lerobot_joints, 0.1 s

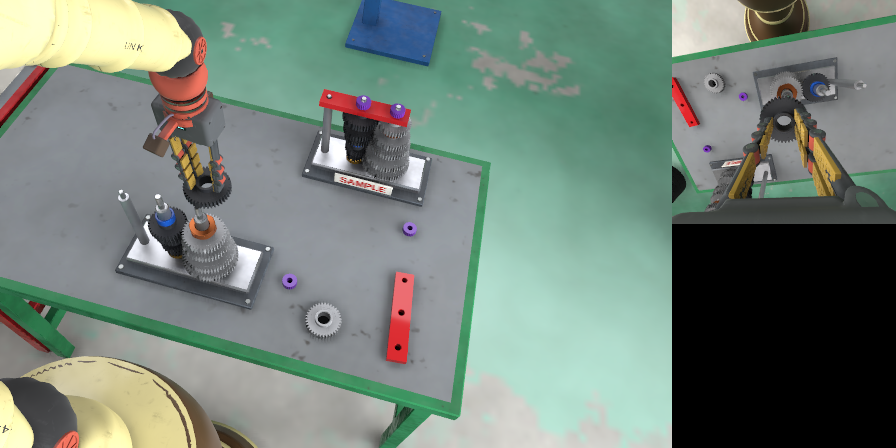R joints -1 -4 33 103 -1 47 7, 498 10 281, 0 -1 -100, 8 100 -1, 35. Torso joints 280. Base. Camera 31 -310 1007, 53 9 -85, 28 -96 7
{"j1.pos": -1.5, "j2.pos": -4.0, "j3.pos": 33.3, "j4.pos": 103.0, "j5.pos": -0.9, "j6.pos": 47.5, "j7.pos": 6.7, "grip.pos": 26, "t1.pos": 280.0, "forward.pos": 0.0, "left.pos": 0.0, "turn_left.pos": 0.0}

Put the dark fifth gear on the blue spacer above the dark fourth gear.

{"j1.pos": -7.0, "j2.pos": -5.6, "j3.pos": 33.4, "j4.pos": 104.8, "j5.pos": -0.1, "j6.pos": 47.6, "j7.pos": 8.1, "grip.pos": 19, "t1.pos": 280.1, "forward.pos": 0.0, "left.pos": 0.0, "turn_left.pos": 0.0}
